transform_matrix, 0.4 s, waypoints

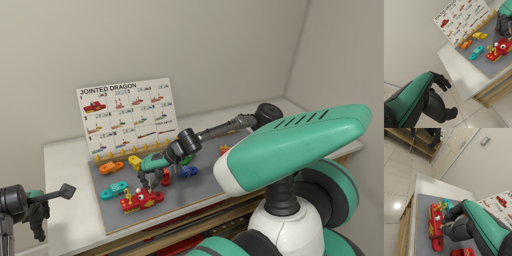R 521 86 108, 8 3 -100, 77 63 8, 1, tips 16 39 124, 23 54 125, 6 56 126, -10 43 56, -22 42 51. L 522 404 172, 0 0 -100, -94 34 0, 49, tips 15 -15 125, 24 -79 126, 6 -78 125, -10 -40 66, -21 -39 60. Base. Camera -4 438 726, 60 -60 -53, -68 -73 6
right matrix: -0.632 0.771 0.078 0.521 0.774 0.632 0.034 0.086 -0.023 0.082 -0.996 0.108; gripper: 0.001; thumb: 0.016 0.039 0.124; index: 0.023 0.054 0.125; middle: 0.006 0.056 0.126; ring: -0.010 0.043 0.056; little: -0.022 0.042 0.051
left matrix: -0.338 -0.941 0.002 0.522 -0.941 0.338 -0.004 0.404 0.003 -0.003 -1.000 0.172; gripper: 0.049; thumb: 0.015 -0.015 0.125; index: 0.024 -0.079 0.126; middle: 0.006 -0.078 0.125; ring: -0.010 -0.040 0.066; little: -0.021 -0.039 0.060
base: 0.000 0.000 0.000

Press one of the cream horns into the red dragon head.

right matrix: -0.632 0.770 0.086 0.521 0.775 0.632 0.029 0.086 -0.032 0.085 -0.996 0.098; gripper: 0.000; thumb: 0.016 0.047 0.122; index: 0.023 0.052 0.125; middle: 0.006 0.049 0.123; ring: -0.010 0.044 0.055; little: -0.021 0.041 0.051
left thumb: 0.015 -0.016 0.125; little: -0.021 -0.039 0.059
